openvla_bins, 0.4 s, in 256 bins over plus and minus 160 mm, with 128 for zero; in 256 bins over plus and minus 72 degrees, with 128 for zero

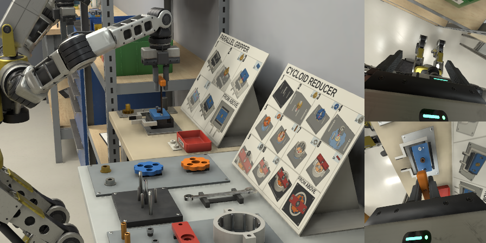R -65 -108 1871, 1 96 29, 97 -8 23, 17. L -418 -299 2215, 1 96 29, 38 27 -88, 110. Base. Camera 584, -1 -96 -29

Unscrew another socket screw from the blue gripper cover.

128 131 129 128 128 128 1 128 128 128 128 128 128 255 128 128 128
